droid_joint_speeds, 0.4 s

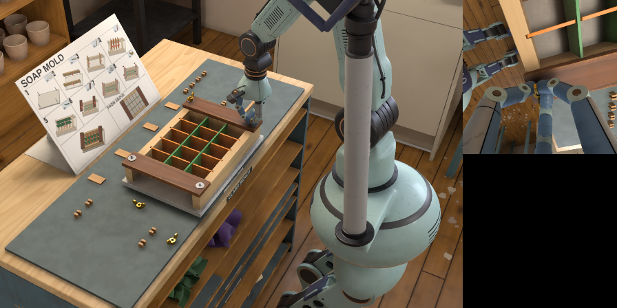R joints 9 3 136 3 32 35, 303 -47 105, 1 0 -100, 70 -72 0, 5, tips 0 -12 146, 9 -2 143, 5 8 140. Torso joints 280. Base. Camera -287 1176 1168, 35 -66 -66, -88 -48 1

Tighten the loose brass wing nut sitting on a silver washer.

[-0.01, 0.00, -0.01, -0.02, 0.01, 0.03, 1.00, -0.004, -0.046, 0.028, 0.047, 0.010, 0.032, 0.012, 0.056, 0.012, 0.000, 0.000, 0.000, 0.000]
